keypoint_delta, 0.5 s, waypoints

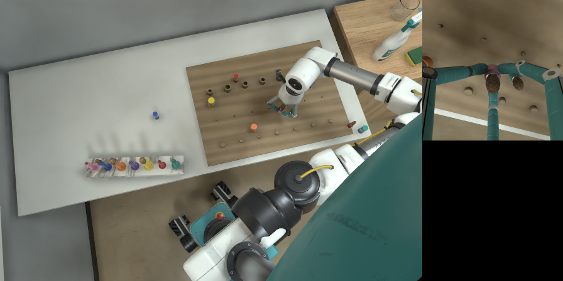R 273 1147 431, 0 100 1, 100 0 2, 15, tips 0 -14 198, 11 8 199, -12 8 198. Base. Camera 1212, 0 97 26, 100 0 0

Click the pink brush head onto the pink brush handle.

R403452478497499499506499499t500522492i473482486m526482487 B500500500
